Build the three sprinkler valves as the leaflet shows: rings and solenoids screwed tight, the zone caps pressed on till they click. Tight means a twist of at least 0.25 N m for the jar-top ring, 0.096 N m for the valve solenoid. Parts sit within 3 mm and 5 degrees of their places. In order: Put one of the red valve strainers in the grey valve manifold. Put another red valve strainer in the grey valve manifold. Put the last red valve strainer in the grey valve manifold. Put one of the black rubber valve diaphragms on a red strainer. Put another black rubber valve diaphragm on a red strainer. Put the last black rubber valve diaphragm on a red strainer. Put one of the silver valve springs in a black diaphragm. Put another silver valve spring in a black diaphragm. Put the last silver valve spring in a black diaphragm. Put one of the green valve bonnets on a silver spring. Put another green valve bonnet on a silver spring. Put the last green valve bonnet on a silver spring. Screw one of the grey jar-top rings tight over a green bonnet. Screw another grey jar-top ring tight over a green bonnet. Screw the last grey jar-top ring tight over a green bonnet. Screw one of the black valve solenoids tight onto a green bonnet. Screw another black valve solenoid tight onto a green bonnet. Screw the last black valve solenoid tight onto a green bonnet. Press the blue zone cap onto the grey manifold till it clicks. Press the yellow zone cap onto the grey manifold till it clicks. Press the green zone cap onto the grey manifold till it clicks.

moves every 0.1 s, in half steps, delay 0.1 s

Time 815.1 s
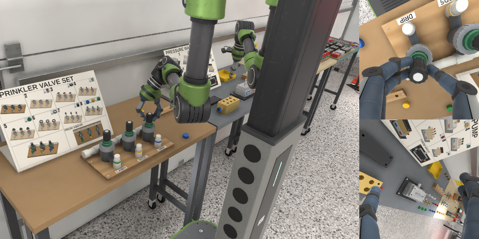C530 R582634644492571570492430571126t500425646i512574647m488574647e594610536 L483668535501600499404501472021t500520645i512481646m488481646e520610457

L502498497502616501500
L502498497502616501500
L502498497502614501500
L500500496502604501500
L500498496503592502500
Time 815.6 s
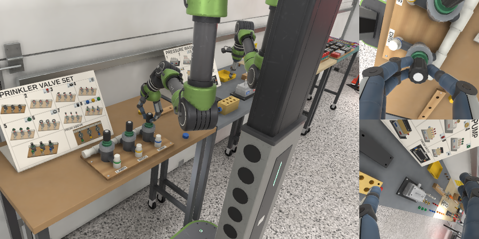C530 R582634644492571570492430571126t500425646i512574647m488574647e594610536 L484668535501600498413501550021t500520645i512482646m488482646e523608445

L500498496503572502500
L500498496502552501500
L500500496502532501500
hold
hold
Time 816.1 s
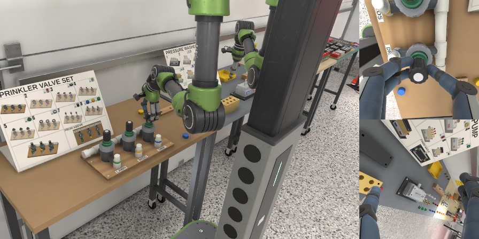C530 R582634644492571570492430571126t500425646i512574647m488574647e594610536 L484668535499600500442500582021t500520645i512482646m488482646e527607441

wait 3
Lt500496499i500502500m500502500
Lt500501500i500501500m500501500
Lt500502500i500498500m500499500
Lt500503500i500497500m500497500
Lt500503500i500495500m500496500
Lt500508500i500491500m500492500
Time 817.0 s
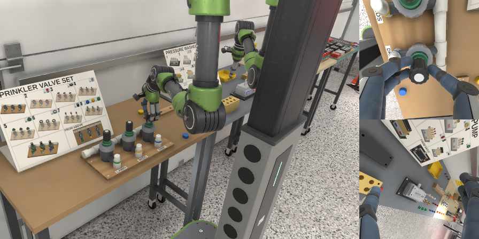C530 R582634644492571570492429570126t500425646i512574647m488574647e594610536 L483668535499600500443500582026t500523645i512480646m488480646e528607441

Li500492500m500492500
Li500494500
L501498498m500496500
Li500498500
L501498498500490500500
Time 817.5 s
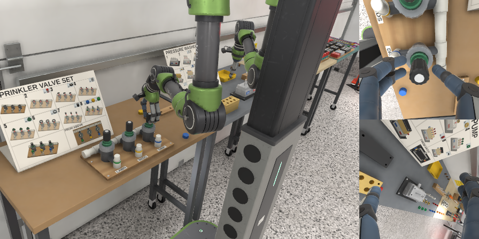C530 R582634644492571570492429570126t500425646i512574647m488574647e594610536 L483668535499600500443500582043t500531645i512471646m488471646e528607441

L501500498500474500500
L501500498501450498500
L501500498501422498500
L501498498500396500500
L500498500499376502500
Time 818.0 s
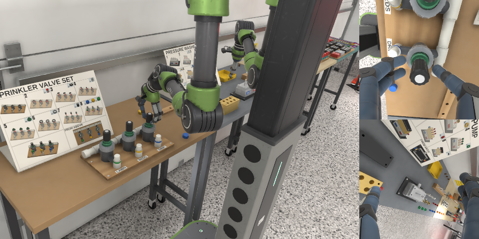C530 R582634644492571570492429570126t500425646i512574647m488574647e594610536 L484668534501600499421501561043t500531645i512470646m488470646e526607442

L499496502499364502500
L499498502499358502500
L499496502499366502500
L500498500499380502500
L501498498499402502500
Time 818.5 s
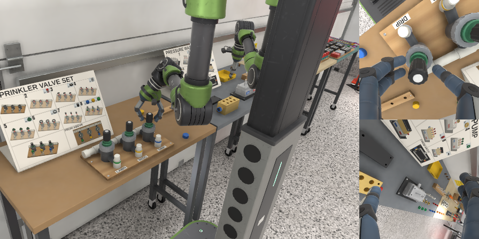C530 R582634644492571570492429571126t500425646i512574647m488574647e594610536 L483668535501600500404501473044t500531645i512470646m488470646e521610454

L501498498497426501500
L501498498498450499500
hold
hold
hold
